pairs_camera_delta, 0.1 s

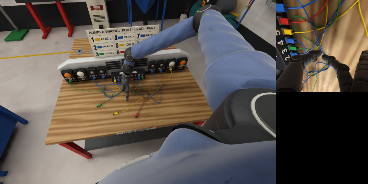R -120 -38 1056, -21 51 84, 12 86 -50, 57, tips 0 -12 177, 15 124 157, -15 10 178. Base. Head -30 53. Camera 1752, 0 -60 -80

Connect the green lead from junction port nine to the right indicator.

position x=-42 y=+23 z=-14 rotation rx=-0.6 ry=-7.6 rz=-9.3 grip=+1 thumb thumb_x=+0 thumb_y=+0 thumb_z=+0 index index_x=+0 index_y=+4 index_z=-4 middle middle_x=+0 middle_y=+0 middle_z=+0
